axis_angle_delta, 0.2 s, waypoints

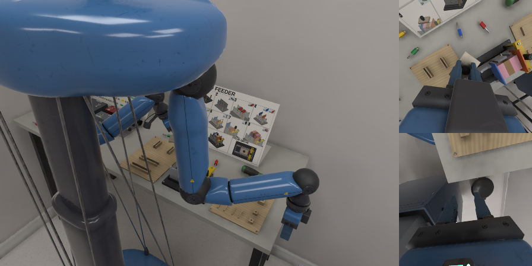R 229 -518 76, 0 0 -100, 100 0 0, 40. L 385 19 154, 32 -28 -91, -66 -75 0, 21. Base. Camera -444 -525 855, 73 39 -57, 50 -86 5

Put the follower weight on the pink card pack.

right position: 0.0 0.0 0.0; rotation: 0.40 0.92 -0.02 0.1
left position: -2.4 -3.6 -0.1; rotation: -0.07 0.02 -1.00 7.0; gripper: 0.0
base: 0.0 0.0 0.0
